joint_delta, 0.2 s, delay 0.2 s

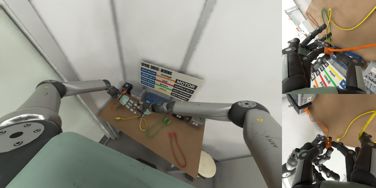R joints 77 10 -121 86 -5 -4 -75, 505 198 155, 13 76 -64, -52 -49 -70, 9, tips 0 -15 144, 23 84 142, 0 12 147, -23 83 143. L joints 60 58 -91 81 -40 41 -8, 501 217 151, -3 -83 -56, 55 45 -70, 17, tips 0 18 144, 23 -82 143, 0 -17 146, -23 -86 142. Torso joints 910. Base. Camera 129 30 813, 61 23 -76, 35 -94 0

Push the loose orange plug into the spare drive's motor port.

R508513501518497497501525t500489501i500518487m500512500r500519486 L504504500500495504498485t500474487i500503502m500539477r500502501 B500500500
